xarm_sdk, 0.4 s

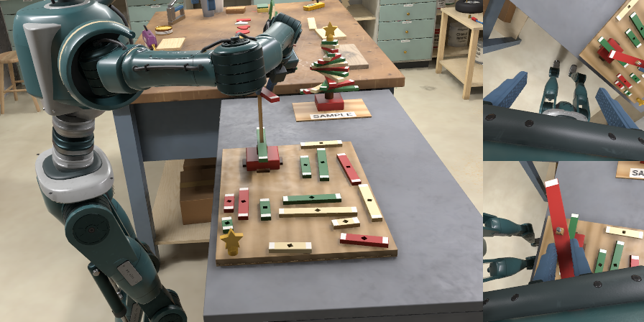R 442 -152 250, 2 58 -82, 100 -5 -2, 23. L 401 112 431, 0 0 -100, 0 -100 0, 110. Base. Camera -139 -1273 708, 36 81 -47, 90 -44 -7
right.set_servo_cartesian([441.7, -152.4, 250.3, -178.9, -35.1, 86.3])
right.set_gripper_position(176)
left.set_servo_cartesian([401.3, 111.6, 430.5, 180.0, 0.0, 0.1])
left.set_gripper_position(850)
base.move(0.0, 0.0, 0.0)

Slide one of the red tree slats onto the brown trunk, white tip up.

right.set_servo_cartesian([442.1, -153.3, 162.8, -179.0, -35.1, 86.3])
right.set_gripper_position(100)
left.set_servo_cartesian([401.5, 111.6, 430.4, 180.0, 0.0, 0.1])
